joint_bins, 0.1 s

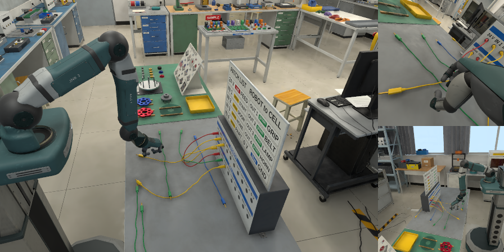R joints -23 62 123 -41 16, 451 191 69, -7 16 -99, 98 17 -4, 14, tips 17 26 107, 17 67 108, 6 44 74. Torso joints 822. Base. Camera 354 -718 889, 24 78 -58, 96 -29 1

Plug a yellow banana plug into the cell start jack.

124 133 126 125 117 38 128 128 128 128 128 128 128 128 128 128 128 128 128
